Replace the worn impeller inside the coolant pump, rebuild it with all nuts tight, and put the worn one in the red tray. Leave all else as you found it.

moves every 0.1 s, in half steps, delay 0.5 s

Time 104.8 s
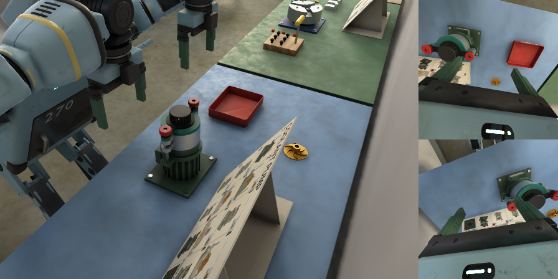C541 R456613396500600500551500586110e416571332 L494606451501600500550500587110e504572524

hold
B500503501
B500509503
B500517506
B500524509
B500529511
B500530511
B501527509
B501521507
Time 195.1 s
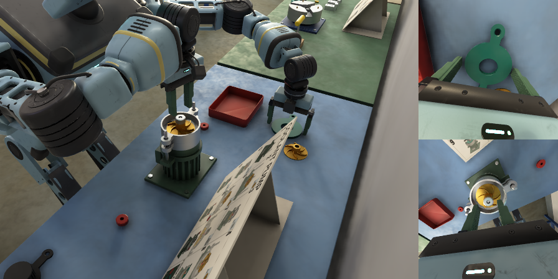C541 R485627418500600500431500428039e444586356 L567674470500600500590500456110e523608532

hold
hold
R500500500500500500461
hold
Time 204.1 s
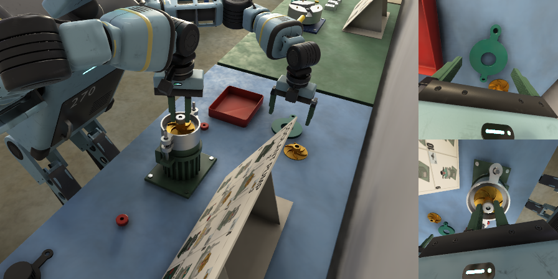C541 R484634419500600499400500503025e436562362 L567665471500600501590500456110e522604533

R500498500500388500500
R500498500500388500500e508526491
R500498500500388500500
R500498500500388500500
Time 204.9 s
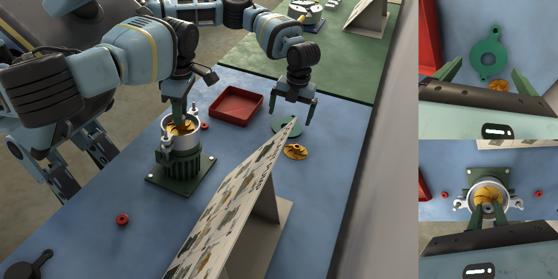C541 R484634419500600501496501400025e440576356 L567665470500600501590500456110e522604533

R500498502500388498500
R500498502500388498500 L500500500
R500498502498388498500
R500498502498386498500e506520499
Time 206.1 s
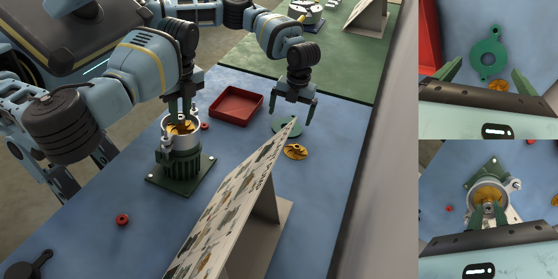C541 R485634418500600500571500570025e444590354 L567665470500600501590500456110e522604533

R498498500500408500500
R498498500500452500500
hold
hold
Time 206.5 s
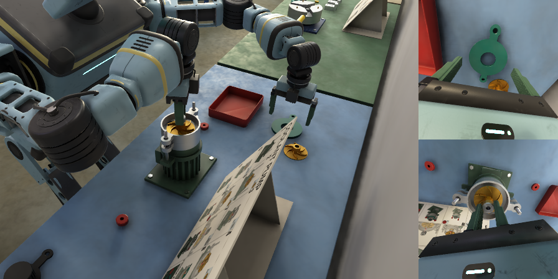C541 R485634418500600500495500600025e445594354 L567665470500600501590500456110e523604533

R498498500500500500510
R498498500500500500508
hold
hold
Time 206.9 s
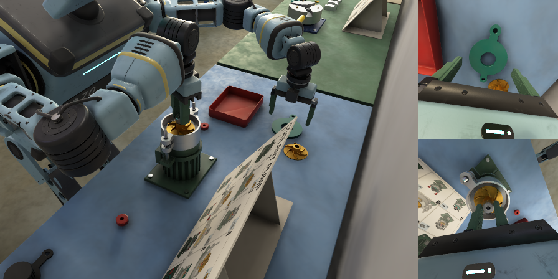C541 R485634419500600500438500578025e446597355 L567665470500600501590500456110e522604533

R502502500500506500500e498490500
R500502500500542500500e494482497
R500500500500586500500e487458496
R500500500500608500500
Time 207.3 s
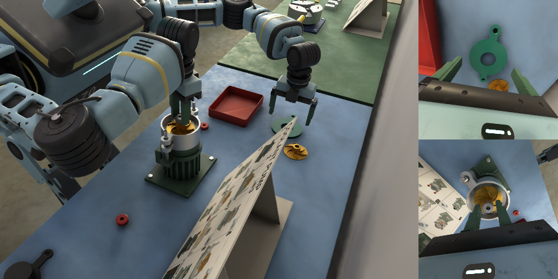C541 R484633419500600500437500578033e446597355 L567665470500600501590500456110e523604533

R500498500500612500500
R500500500502612500500e492480499
R500500500500612500500
R500500500500612500500
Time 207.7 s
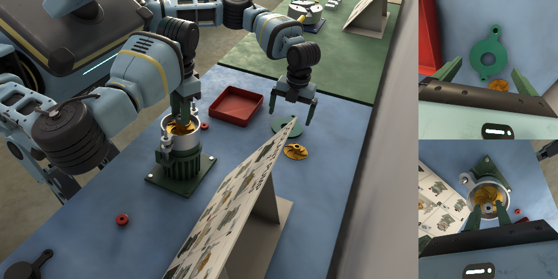C541 R484634419500600500455500589033e445592354 L567665470500600501590500456110e522604533

R500498500500612500500e492476501
R500500500502612500500
R500500500500612500500
R500500500500610500500
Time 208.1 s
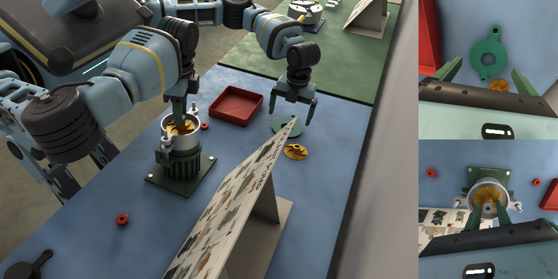C541 R484634418500600500536500593033e443587354 L567665470500600501590500456110e523605533

R500500498500608500500
R500500500500610500500
R500500500500612500500
R500500500500612500500
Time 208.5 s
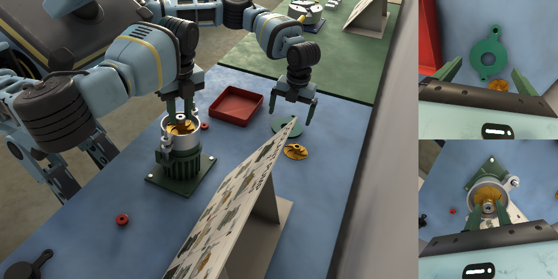C541 R484633419500600500589500546033e442583355 L567665470500600501590500456110e522604533

R500500500500612500500e489472504
R500500500500612500500
R500498500500612498500
R500500500500612498500e488470508
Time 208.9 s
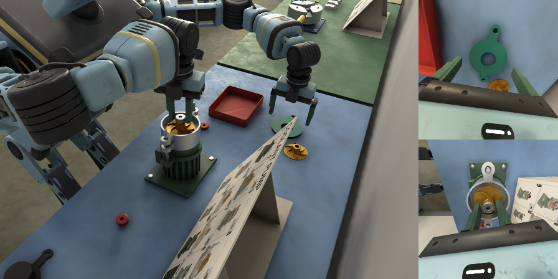C541 R484633419500600500590500457033e441578356 L567665470500600501590500456110e523604533

R500500498500612500500
R500500500502612500500
R500500500502612500500e488466514
R500500500500612500500
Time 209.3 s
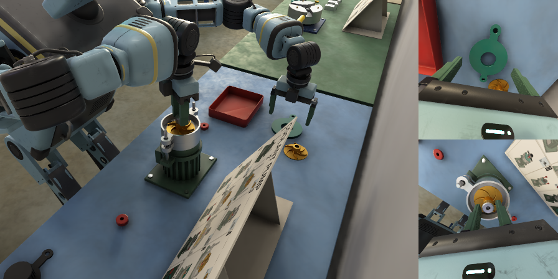C541 R484633418500600500538500408033e439574357 L567665470500600501590500456110e522604533

R500500500500612500500
R500500500500612500500
R500500500500610500500e486464524
R500498500500574500500
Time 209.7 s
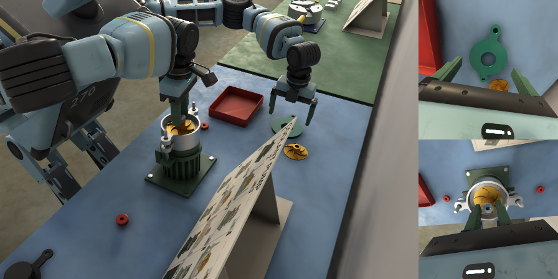C541 R484634418500600501448501415033e436566359 L567665470500600501590500456110e522604533

R500498500500530500500
hold
hold
R500500500500500500467
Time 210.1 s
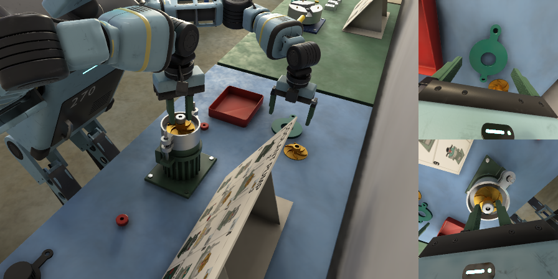C541 R484634418500600500404500471033e435561362 L567665470500600501590500456110e522604533

hold
hold
hold
R500500500500496500500
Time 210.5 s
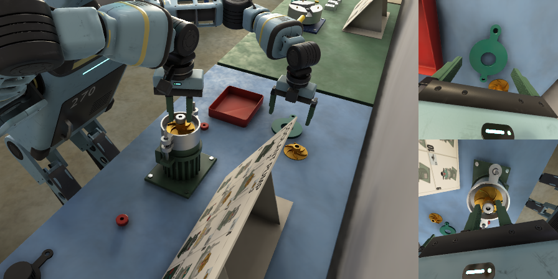C541 R484633418500600500400500505033e433557365 L567665470500600501590500456110e522604533

R500500502500464500500e516540474
R500500502500424502500e525568458
R500500500502402502500
R498500502502396502500
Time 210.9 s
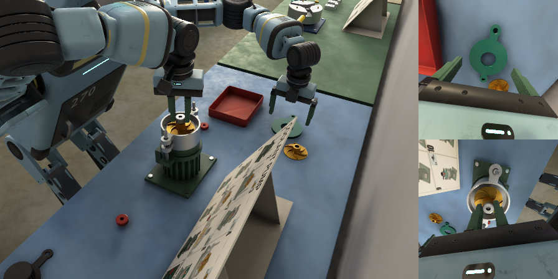C541 R484633418500600500400500505024e433557365 L567665470500600501590500456110e522604533

R498500500500394500500
R498500500500394500500
R498500500500396500500
R498500500500396500500e507522493
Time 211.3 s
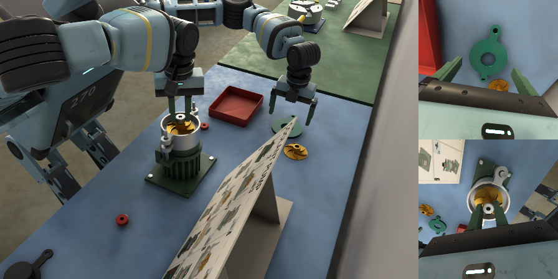C541 R485633418500600500403500478024e436564361 L567665470500600501590500456110e522604533

R498500500500396500500
R496500499500396500500
R496500499500394500500
R496500497500394500500e503512496
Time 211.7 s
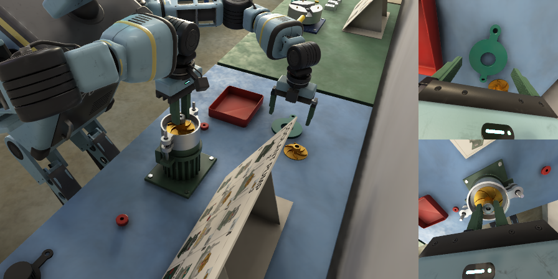C541 R485633418500600500446500416024e439573357 L567665470500600501590500456110e522604533

R496500497500396500500
R496500497498396500500
R498500498498396500500e506516499
R498500498498396500500
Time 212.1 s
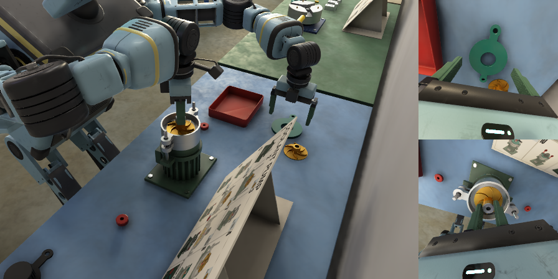C541 R485633419500600501530500405024e441580355 L567665471500600501590500456110e522604533

R498500498498394500500
R499500496500394500500
R499500496500396500500e504516499
R499500496498396500500
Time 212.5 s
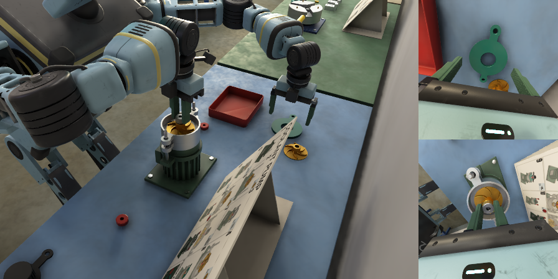C541 R485633419500600501583500445024e442582355 L567665471500600501590500456110e522604533

R501500496498396500500
R500500498500396500500
R500500498500396500500
R500500498500396498500e502514498
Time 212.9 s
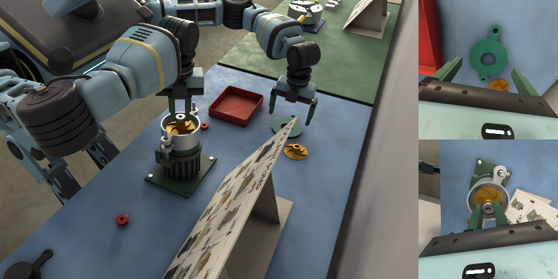C541 R484633419500600501598500519024e443586354 L567665471500600501590500456110e522604533

R500500498500396498500
R500500498500396500500
R502500498500396500500e498488502
R502500500500398500500
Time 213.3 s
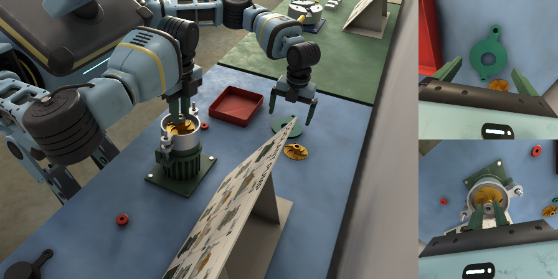C541 R484633419500600501549500587024e445592354 L567665470500600501590500456110e522604533

R500500500500430500500
R500500500500470500500
hold
hold
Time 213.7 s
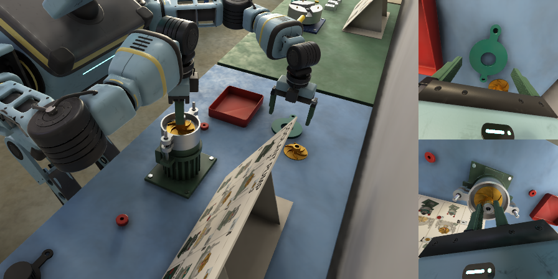C541 R484633418500600500474499596024e445593354 L567665470500600501590500456110e523605533

R500500500500500500510
R500500500500500500508
hold
hold
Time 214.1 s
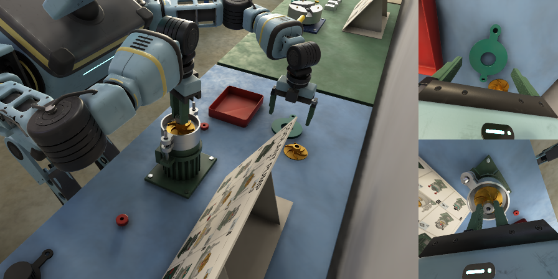C541 R484633418499600500437499578024e445593354 L567665470500600501590500456110e523605533

R500500500500504500500
R500500500500538500500e496486499
R500500500500582500500
R500498500500606500500
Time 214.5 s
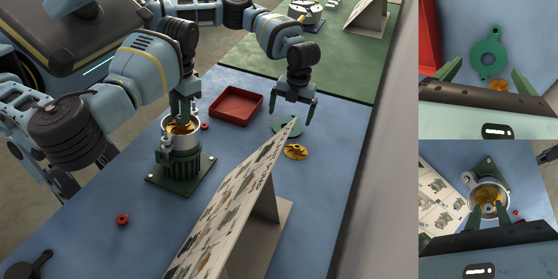C541 R484633418500600500437500578032e445593354 L567665470500600501590500456110e523605533

R500500500500612500500
R502500500500612500500e492478499
R500500500500612500500
R500500500500612500500
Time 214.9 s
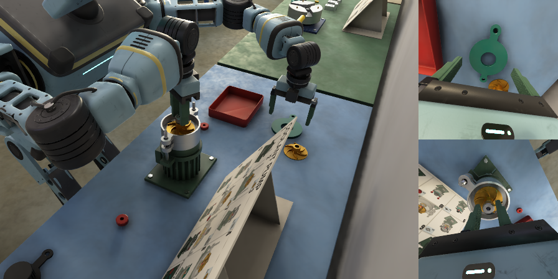C541 R484633418500600500453500588032e445592354 L567665470500600501590500456110e522604533

R500500500500612500500e492476501
R500500500500612500500
R500498500500612500500
R500500500502612500500e491476503
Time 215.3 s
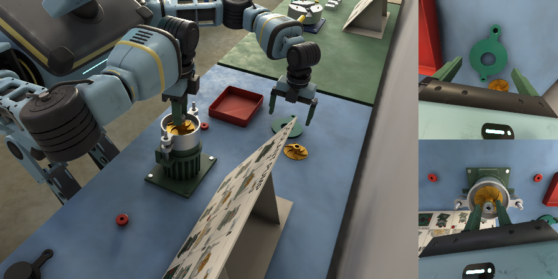C541 R484633418500600500543500590032e443587354 L567665470500600501590500456110e522604533

R500500500500612500500
R500500500500612500500
R500500500500612500500e491472507
R500500500500612500500
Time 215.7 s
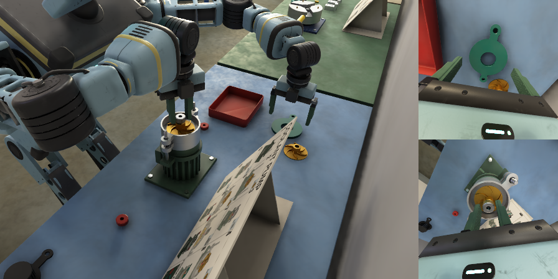C541 R484633418500600500596500529032e442582355 L567665470500600501590500456110e522604533

R500500500500612500500
R500500500500612500500e490470511
R500498500500612500500
R500500500500612500500
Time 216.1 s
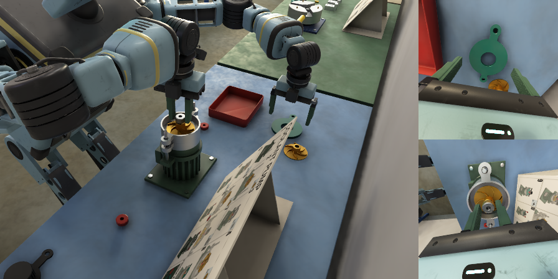C541 R484633418499600500591501458032e441578356 L567665470500600501590500456110e522604533

R500500500500612500500
R500500500500614500500e489464518
R502500500500612500500
R500500502500612500500
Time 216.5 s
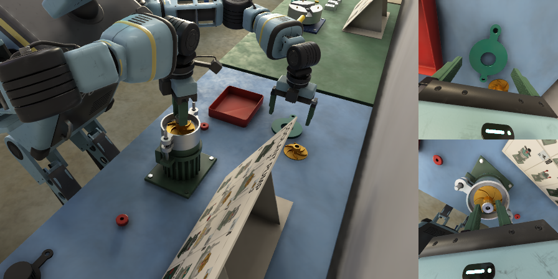C541 R484633418500600501529501404032e438572357 L567665470500600501590500456110e522604533

R500500500500612500500
R500500500500612500500e485462528
R500500500500610500500
R500498500500574500500
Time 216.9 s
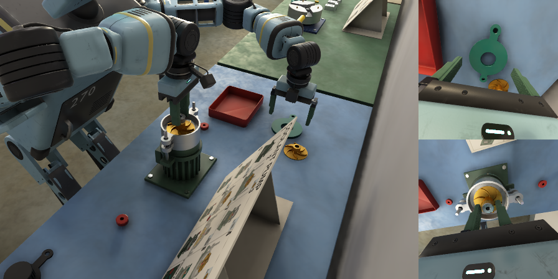C541 R485633418500600501440500420032e436563361 L567665470500600501590500456110e522604533

R500498500500530500500
hold
hold
R500500500500500500468
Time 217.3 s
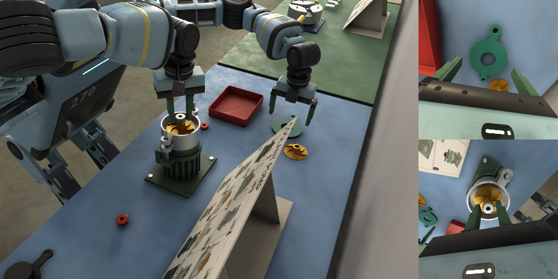C541 R485633419500600501402500480032e433558365 L567665470500600501590500456110e522604533

hold
hold
hold
R500500498500496500500
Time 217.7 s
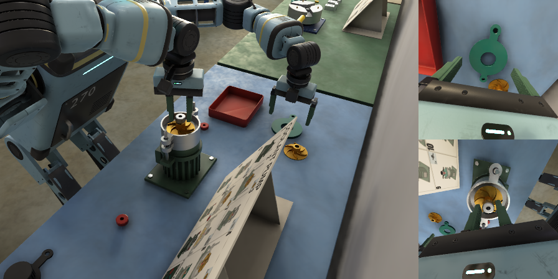C541 R484633419500600501400500504032e432555367 L567665470500600501590500456110e523604533

R500500500500462502500e516534474
R500500500498418502500e525556462
R500500500500394500500
R500500500500388500500
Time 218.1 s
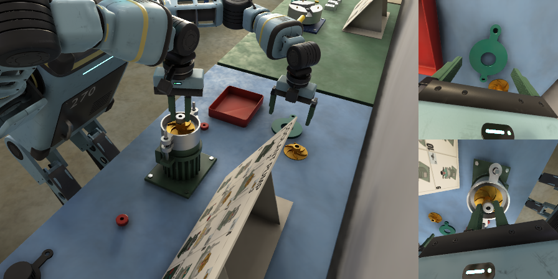C541 R484633419500600501400500504024e432555367 L567665470500600501590500456110e522604533

R500500500500388500500
R500500500500388500500
R500500500500388500500e510528489
R500500500500388502500
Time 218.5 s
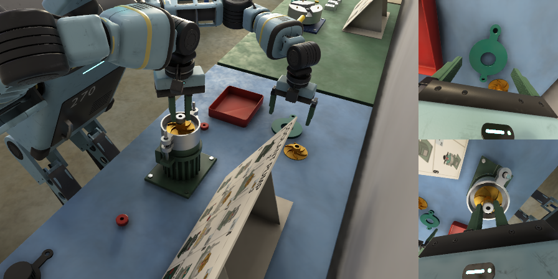C541 R484633419500600500406500465024e435560363 L567665470500600501590500456110e522604533

R500500500500388502500
R500500500500388500500e509524493
R500500500500386500500
R500500500500386500500
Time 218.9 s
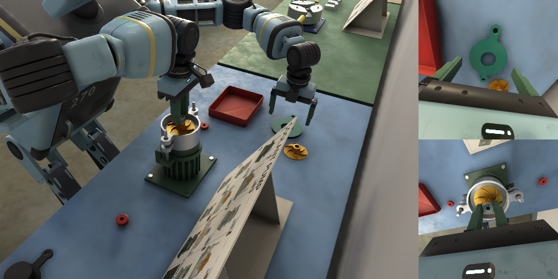C541 R484633419500600500473500404024e438570358 L567665470500600501590500456110e522604533

R500500500500388500500
R500500500500388500500
R500500500500388502500e507520497
R500500500500388502500
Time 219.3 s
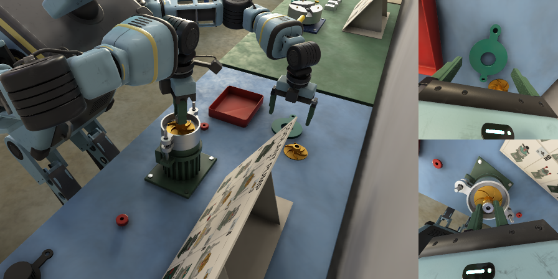C541 R484633419500600500544500410024e440575357 L567665470500600501590500456110e522604533

R500500500500388500500
R500500500500388500500
R500500500500388502500e506518499
R500500500500386500500
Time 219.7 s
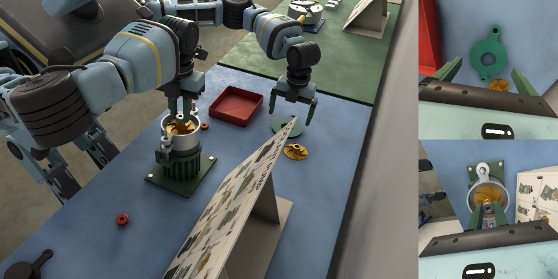C541 R484633418500600500596500473024e442581355 L567665470500600501590500456110e522604533

R500500500500386500500
R500500500500388502500
R500498500500388502500e506512503
R500498500500388500500
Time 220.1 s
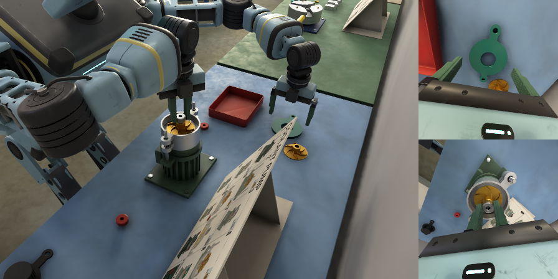C541 R485633418500600500579500561024e444587355 L567665470500600501590500456110e522604533

R500498500500388500500
R500498500500390500500
R500498500500424500500
hold
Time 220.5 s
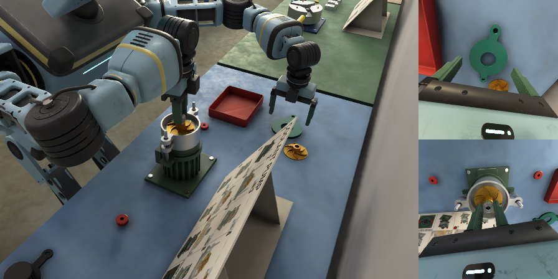C541 R485633418500600500518500598024e445591355 L567665470500600501590500456110e522604533

R500500500500494500500
hold
hold
R500500500500500500510
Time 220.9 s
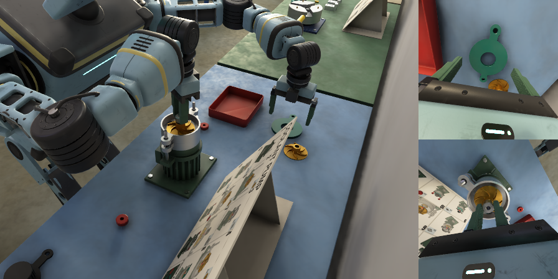C541 R485633419500600500442500582024e446595355 L567665470500600501590500456110e523605533

R500500500500500500508
hold
hold
R500500500500504500500
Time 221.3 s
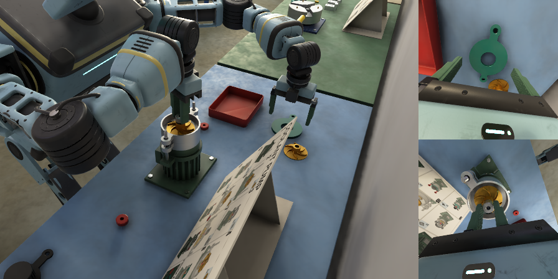C541 R485633419500600500437500578024e446595355 L567665470500600501590500456110e523605533

R500500500500538500500e496486499
R500500500500582500500
R500500500500606500500
R500500500500610500500
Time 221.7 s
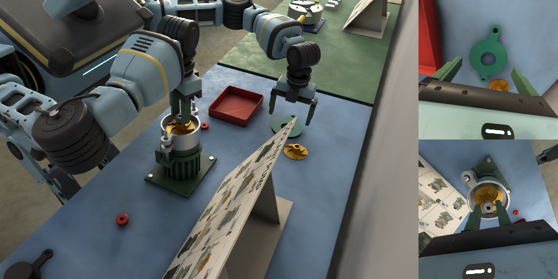C541 R485633419500600500437500578032e446595355 L567665470500600501590500456110e523605533

R500500500500612500500e494476501
R500500500500614500500
R498498500500612500500
R500498500500612500500
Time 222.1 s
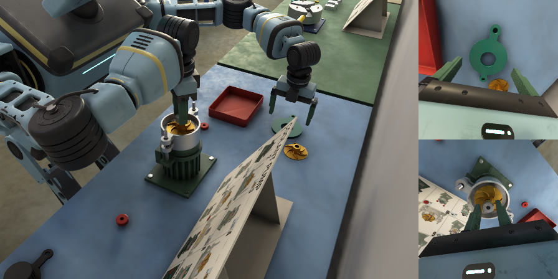C541 R485633419500600500472500596032e445593355 L567665470500600501590500456110e522604533

R500500500500612500500
R500500500500612498500e492476501
R500500500500612500500
R500500500500612500500
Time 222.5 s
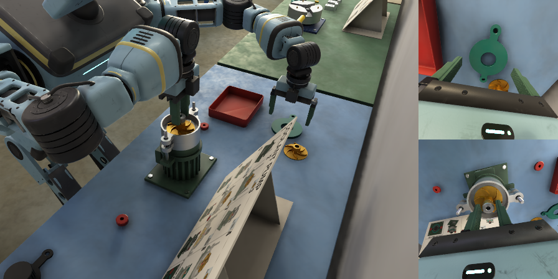C541 R485633419500600500552500585032e444589355 L567665470500600501590500456110e523605533

R500502500500612500500e491472505
R500500500500612498500
R500498500500612500500
R500498500500612500500
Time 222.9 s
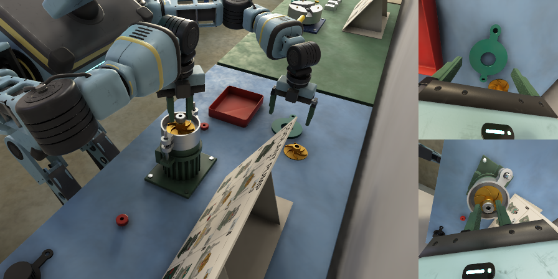C541 R484633419500600500598500519032e443585355 L567665470500600501590500456110e522604533

R500500500500614500500
R500500500500612500500e489470506
R500500500500612500500
R500500500498612500500
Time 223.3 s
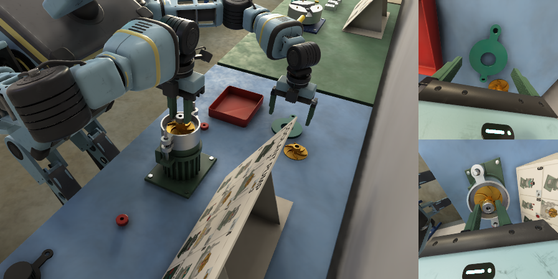C541 R484633419500600500580500440032e441579356 L567665470500600501590500456110e523604533

R500502500498612500500e490468512
R500500500500612498500
R500498500500612498500
R500498500500612500500e487466516
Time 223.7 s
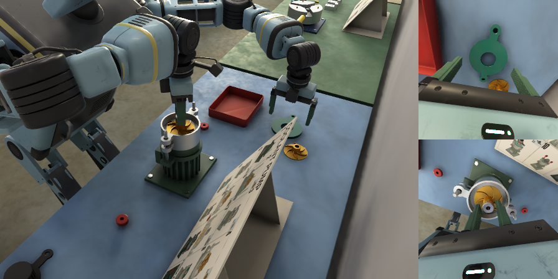C541 R484633418499600500509500400032e439574357 L567665470500600501590500456110e523604533

R500500500500612500500
R500500500500610500500
R500500500500576500500
hold
